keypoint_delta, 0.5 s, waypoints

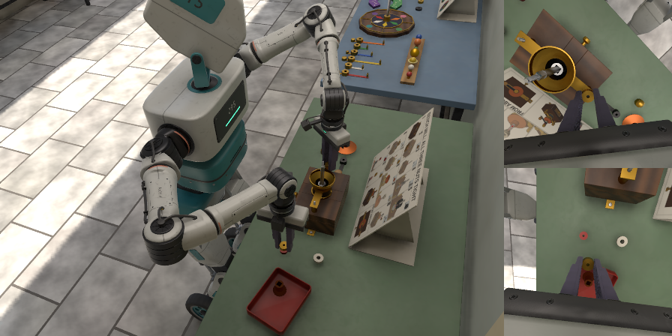R 8 985 668, 0 100 0, 92 0 -38, 23. L 172 964 960, 0 100 0, -46 0 89, 23. Base. Camera 1093, -6 71 71, 100 8 0

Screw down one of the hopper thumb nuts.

R500500500510499496490499504 L500500500541500487458500514 B500500500
